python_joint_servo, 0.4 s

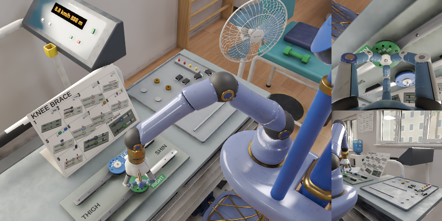R joints -51 42 6 84 -5 54 35, 370 441 58, 0 1 -100, 92 39 1, 23, tips 0 -21 132, 16 8 132, -17 9 132. Torso joints 538. Base. Camera -133 888 1138, 44 -53 -72, -76 -65 1
arm.servo_j([-0.883, 0.727, 0.111, 1.461, -0.088, 0.948, 0.615])
arm.gripper.move(0.023)
arm.move_thumb(0.000, -0.021, 0.132)
arm.move_index(0.016, 0.008, 0.132)
arm.move_middle(-0.017, 0.009, 0.132)
torso.move(0.538)
base.move(0.000, 0.000, 0.000)

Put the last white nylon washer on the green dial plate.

arm.servo_j([-0.884, 0.737, 0.111, 1.462, -0.088, 0.937, 0.615])
arm.gripper.move(0.008)
arm.move_thumb(0.000, -0.017, 0.130)
arm.move_index(0.014, 0.007, 0.131)
arm.move_middle(-0.013, 0.005, 0.129)
